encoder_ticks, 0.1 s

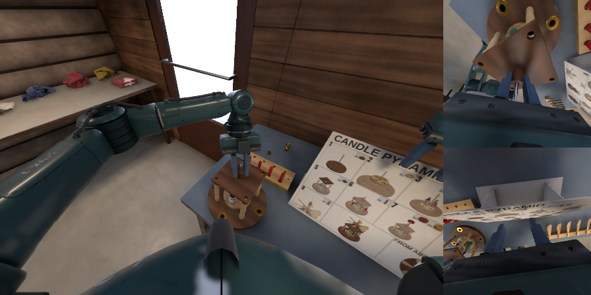R joints 124 93 -105 110 -85 109 52, 328 -472 279, -1 0 -100, -57 -82 1, 50. L joints 85 4 -87 74 109 -96 -100, 392 -59 177, -42 -6 -91, 14 -99 0, 24. Torso joints 396. Base. Head 0 43. Camera 112 0 549, 73 0 -69, 0 -100 0
3461,3108,858,3298,1084,3293,2643,50,3012,2090,1054,2891,3288,960,906,24,396,0,0,2048,2047,2542

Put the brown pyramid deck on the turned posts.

3461,3108,858,3298,1084,3294,2643,50,3007,2090,1051,2891,3283,964,904,14,396,0,0,2048,2048,2542
